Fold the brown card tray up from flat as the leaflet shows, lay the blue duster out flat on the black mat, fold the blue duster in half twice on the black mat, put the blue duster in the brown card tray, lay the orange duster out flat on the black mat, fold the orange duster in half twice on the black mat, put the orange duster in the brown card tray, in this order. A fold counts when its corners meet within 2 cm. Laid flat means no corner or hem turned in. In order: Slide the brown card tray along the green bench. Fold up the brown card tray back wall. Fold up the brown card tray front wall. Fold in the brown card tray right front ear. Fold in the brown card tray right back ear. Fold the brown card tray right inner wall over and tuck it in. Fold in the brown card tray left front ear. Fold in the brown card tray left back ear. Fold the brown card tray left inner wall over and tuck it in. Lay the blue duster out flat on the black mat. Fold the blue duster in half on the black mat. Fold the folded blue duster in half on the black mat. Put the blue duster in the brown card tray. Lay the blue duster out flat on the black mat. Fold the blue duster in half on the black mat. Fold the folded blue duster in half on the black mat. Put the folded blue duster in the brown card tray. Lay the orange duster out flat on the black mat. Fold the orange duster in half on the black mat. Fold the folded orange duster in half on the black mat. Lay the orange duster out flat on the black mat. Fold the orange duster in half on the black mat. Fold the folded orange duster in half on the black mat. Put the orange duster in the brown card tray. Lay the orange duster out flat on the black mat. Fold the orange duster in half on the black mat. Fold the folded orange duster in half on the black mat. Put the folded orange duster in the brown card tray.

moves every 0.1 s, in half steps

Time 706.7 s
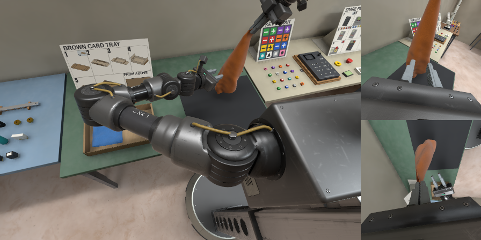C561 R577599407464593511528522406002e660522372 L553641391572535560564500423030e448603321

hold
R500500500498508502500
R500500500493518503500
R500500500487530502500e498504500
R502500500483542503500
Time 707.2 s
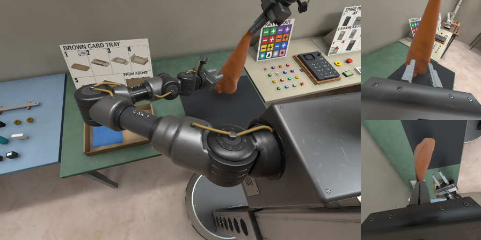C561 R577600407465593511514516402002e660523373 L553641391572535560564500423030e448603321

R500500498477556504500
R500500498475566506500
R500500498473570503500
R502500500473572503500
R500500500475570504500e495508507
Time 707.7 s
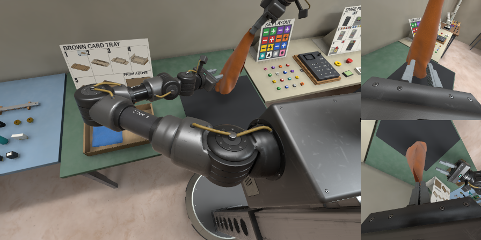C561 R577600407467594510458494410002e659525375 L553641391572535560564500423030e448604321

R500500500475570506500
R500500500475572504500
R500500500475572504500
R500500500475572504500
R500500500477570504500
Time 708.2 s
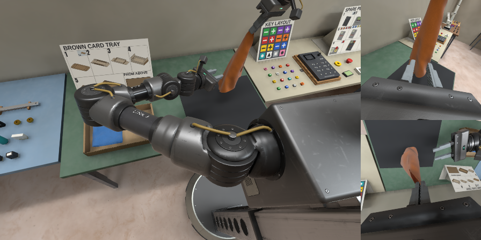C561 R577600407469595509415477454002e658528377 L553641391572535560564500423030e448604321

R500500500479564504500e495508503
R500498500481554503500
R500498498486542502500
R500498498492528501500
R500500498496514501500
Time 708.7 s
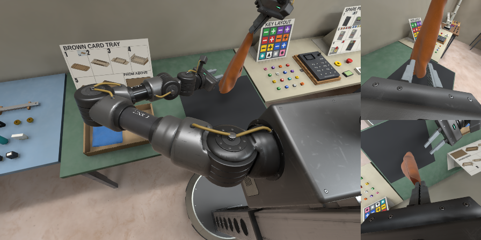C561 R577599407471595509405471491002e657530378 L553641391572535560564500423030e448604321

R500500500
hold
hold
hold
hold
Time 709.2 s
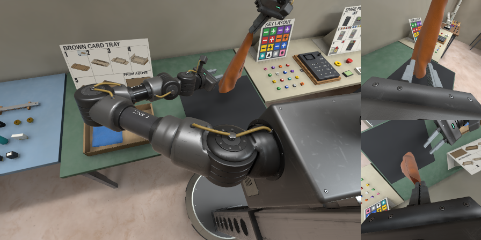C561 R577599407470595509405471492002e657530378 L553641391572535560564500423030e448604321

hold
hold
hold
hold
hold
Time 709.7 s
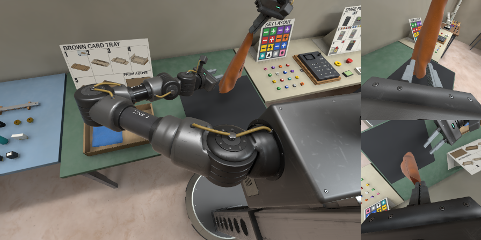C561 R577600407470595509405471492002e657530378 L553641391572535560564500423030e448604321

hold
hold
hold
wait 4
L507502493500498500500
L517506485500494500503
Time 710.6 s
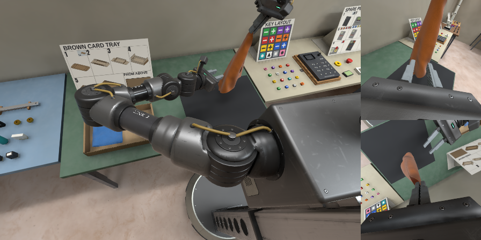C561 R577600407470595509405471492002e657530378 L554641390572535560564500423030e448604321

L528510476500490500500
L535512472502490500497e518532515
L539514472502488500500
L543516475500488500492
L545516483500488500500
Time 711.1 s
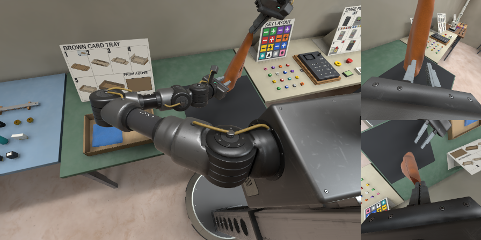C561 R577599407470595509405471492002e657530378 L563645384566535567571500430025e453613325

L548516492500488500500
L548514504500488500500
L548514514500490500500
L547514524500490498500
L544516530500492500497e551536533
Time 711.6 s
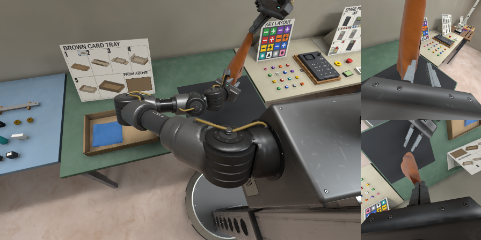C561 R577600407470595509405471492002e657530378 L575649387560535572577499437025e465627333

L539516535500496500507
L532516538502498500500
L525514533
L518510523
L510504512
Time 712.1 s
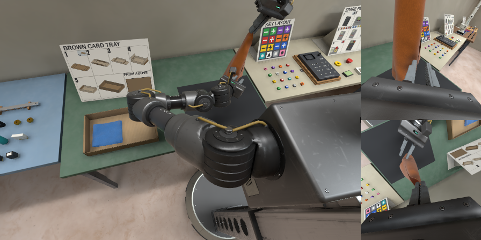C561 R577600407470595509405471492002e657530378 L582652395558534574578500438022e473630339

L503502505
hold
hold
hold
hold
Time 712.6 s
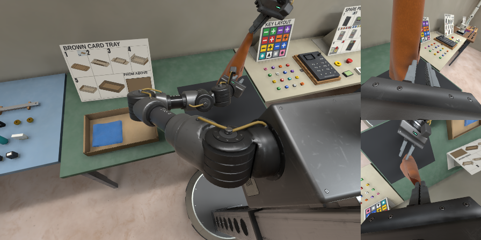C561 R577600407470595509405471492002e657530378 L582652395558534574578500438022e474630339

hold
hold
hold
hold
hold
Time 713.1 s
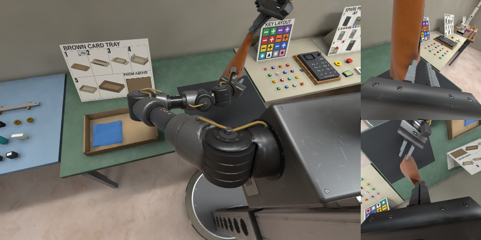C561 R577600407470595509405471492002e657530378 L582652395558534574578500438022e474630339

hold
hold
hold
hold
hold
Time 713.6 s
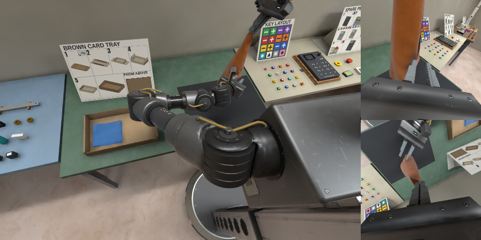C561 R577600407470595509405471492002e657530378 L582652395558534574578500438022e474630339

hold
hold
hold
hold
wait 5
L500500500498498498500
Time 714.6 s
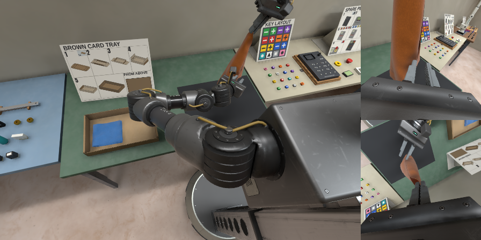C561 R577600407470595509405471492002e657530378 L582652395558534574578500438022e474630339

L498502500493496491500e499494504
L498502500487492483500
L497504504483490479500
L501504506483490479500
L503506509488494486500
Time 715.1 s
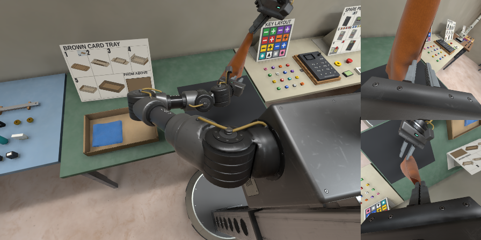C561 R577600407470595509405471492002e657530378 L582653396558534574581482444022e474630339

L506504511
L510504512
L512502512
L512502512
L510502512
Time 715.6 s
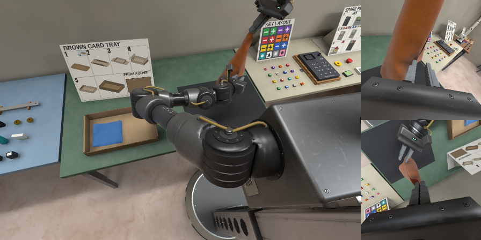C561 R577600407470595509405471492002e657530378 L584654399558534574581480445022e476630342

hold
hold
hold
hold
hold
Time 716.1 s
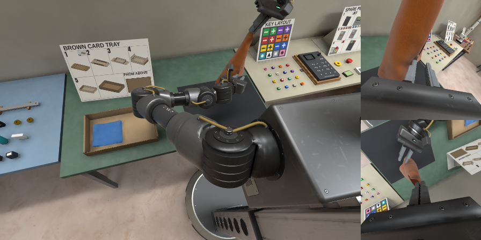C561 R577599407470595509405471492002e657530378 L584654399558534574581480445022e477630342

hold
hold
hold
hold
hold
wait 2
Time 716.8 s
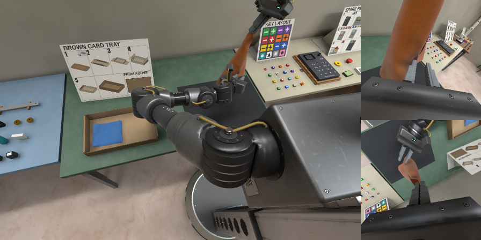C561 R577600407470595509405471492002e657530378 L584654399558534574581480445022e477630342

L502504500503500494500
L502510500508498489500
L500516500513498484500
L500518500518498481500
L500518500520498479500
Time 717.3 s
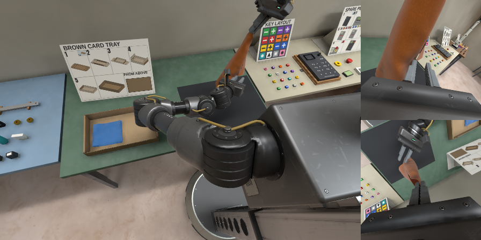C561 R577599407470595509405471492002e657530378 L585657399561523576579477444022e478640336

L500518498518498479500
L500514498515500484500
L500510498512500490500
hold
hold
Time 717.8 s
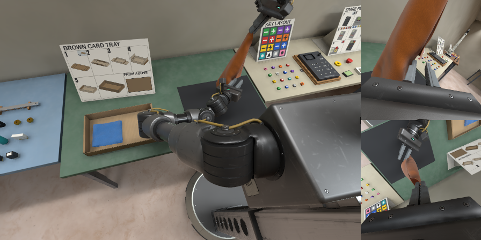C561 R577600407470595509405471492002e657530378 L585660399562507578577474441022e481648329

hold
hold
hold
hold
hold
hold
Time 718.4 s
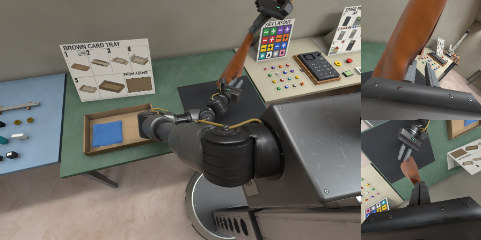C561 R577600407470595509405471492002e657530378 L585660399562507578577474441022e481648329

L497488504
L497476508
L494470509
L495472507
L497478506
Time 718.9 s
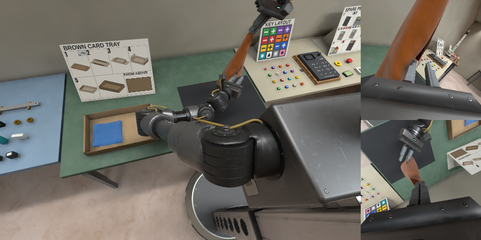C561 R577600407470595509405471492002e657530378 L584654401562507578577474441022e479646330

L500484502
L500492500e499490508
L500496500
hold
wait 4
L502500502500500500494
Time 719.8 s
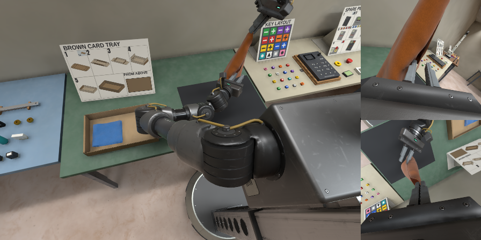C561 R577600407470595509405471492002e657530378 L584653401562507578577474441022e479644332

L503500505500500500487
L505500505
L505500505500500500486
hold
L502500502
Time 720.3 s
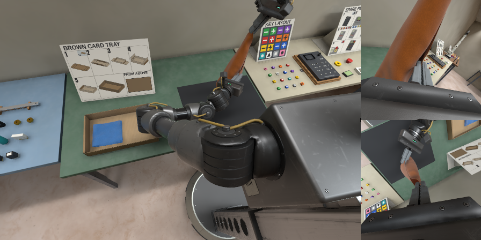C561 R577600407470595509405471492002e657530378 L585653402562507578577474441002e480644333

L502500500
hold
hold
hold
L499498494
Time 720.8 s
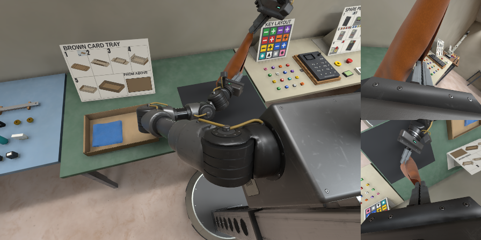C561 R577600407470595509405471492002e657530378 L585653402562507578577474441002e480644333

L498498487
L496494479
L495490471
L492486464
L492484462
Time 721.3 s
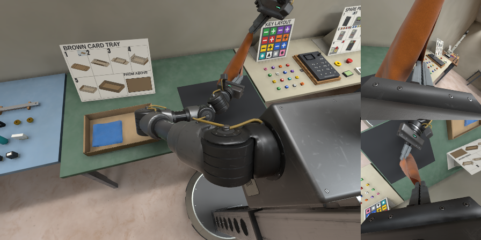C561 R577600407470595509405471492002e657530378 L584651398562507578577474441002e478645330

L492488474
hold
hold
hold
L502500500
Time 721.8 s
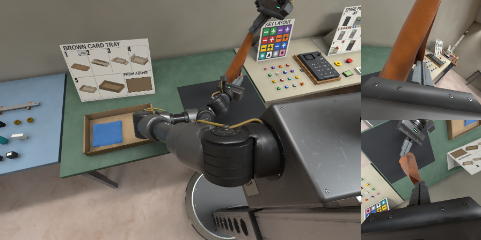C561 R577600407470595509405471492002e657530378 L583650393562507578577474441002e477646328

hold
L502500498
hold
hold
hold
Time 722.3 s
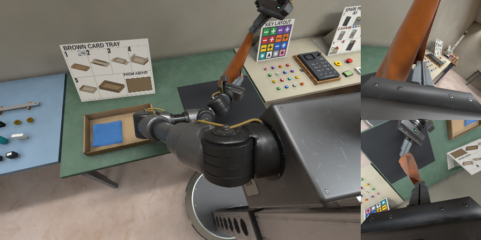C561 R577600407470595509405471492002e657530378 L583650393562507578577474441002e477646328

hold
hold
hold
hold
hold
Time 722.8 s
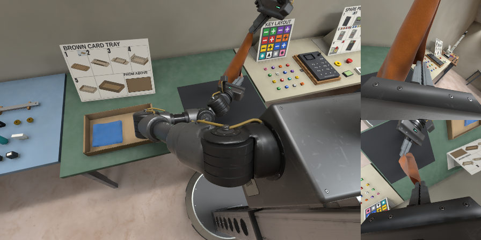C561 R577600407470595509405471492002e657530378 L583650393562507578577474441002e477646328

hold
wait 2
R500500500498508502500 L498498500500500502500
R502500500496514501500 L494498499499502504500
R502502500493522503500 L488496498497502506500
R500502500491528505500 L484496497497504508500
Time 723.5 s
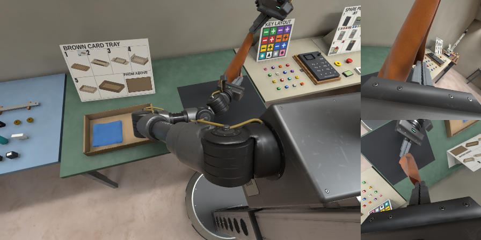C561 R577600407470595509405470501002e657531379 L582649393563509578577475441002e476644328

R500504502489532506500 L482496499496504510500
R501504504489534506500 L482496499496506511500
R503506505487536506500 L480494501494506513500
R503506505487536506500 L478494500493506515500
R503508507487536504500 L478494500493506515500
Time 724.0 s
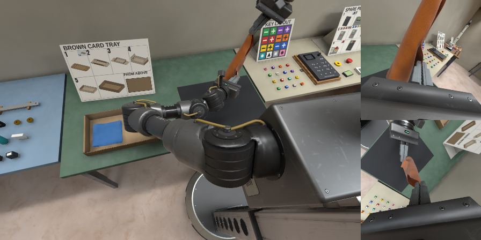C561 R578601407468594508410467528002e659535381 L578648393564517575577480439002e468634330

R503508507487536504500 L478494500495508515500e470438519
R503510507487536506500 L477492502495508515500
R505510509487536506500 L475490502493508517500
R507512509487536506500 L475490504493508517500
R507514509487534506500e509512508 L473492503493508519500
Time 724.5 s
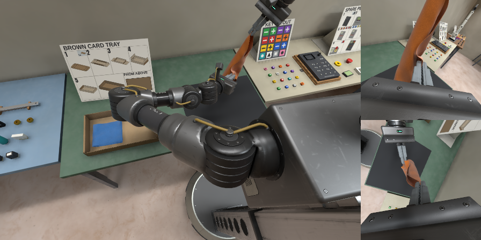C561 R579603410466594508427469560002e661539384 L571646394565530569575488435002e461619334

R504514511487534506500 L473492505493508519500
R504512511487536506500 L473490505493508519500
R506514511487536506500 L473492505490508521500
R508516514487536504500 L475492506490508521500
R508516514485536504500 L474488508492510521500
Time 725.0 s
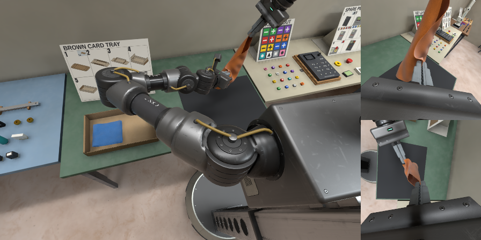C561 R580607412464593508447473581002e663543386 L565644395564544563572494431002e458601337

R506518513485534506500 L474490510492510521500
R506518513485534506500 L472490509492508521500
R506518513487534506500 L474490510490508523500
R508518514485536506500 L474490510490510523500
R508518514485536506500 L474488512492510523500
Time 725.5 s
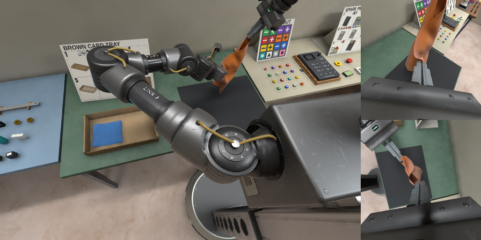C561 R581612416462592507478484596002e665549388 L558642397559561554566502425002e458586340

R506518515485536504500 L474488510492510523500
R504516513487532504500 L476488510492508521500e514444513
R503512509491522503500 L483492507
L493498503497502506500
hold
